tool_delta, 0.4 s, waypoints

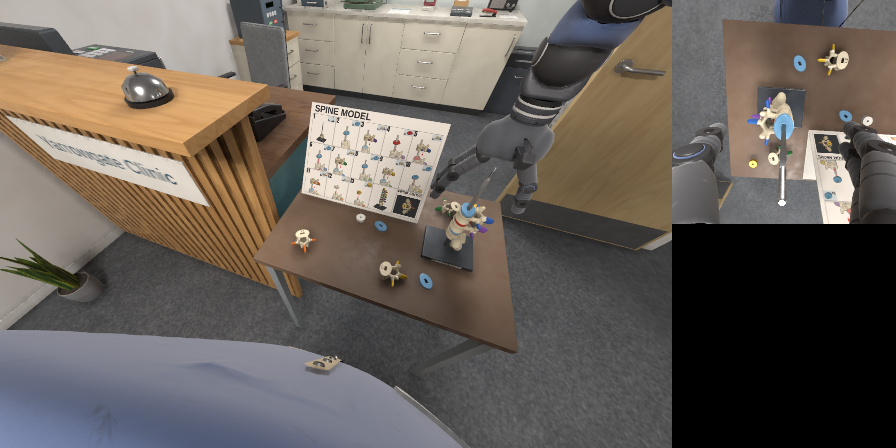R 318 355 368, 0 100 -1, -94 0 35, 152, tips 0 -88 178, 15 87 179, -15 87 179. Base. Camera 574, 0 78 63, 100 0 0

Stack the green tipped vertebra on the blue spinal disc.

R500501497500500500499t500498498i500502499m500502500 B500500500
